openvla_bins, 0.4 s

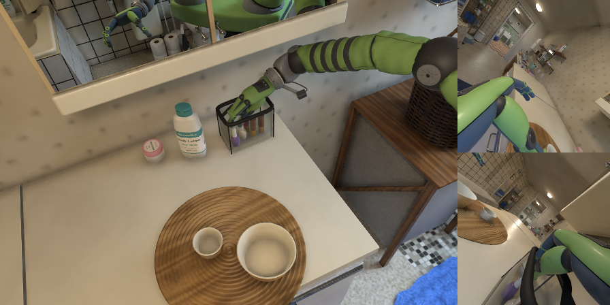R 24 -87 1030, -47 65 60, -69 15 -70, 10, tips 16 22 147, 15 59 144, 6 34 81. L 54 302 589, -49 -47 73, 86 -42 30, 118, tips 15 27 141, 23 -110 144, 6 -110 144. Camera 1699, -9 -64 -77

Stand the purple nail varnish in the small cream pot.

126 135 138 130 133 116 18 128 128 128 128 128 128 128 128 128 128 128 128 128 128 128 255 128 128 128 128 128 128 128 128 128
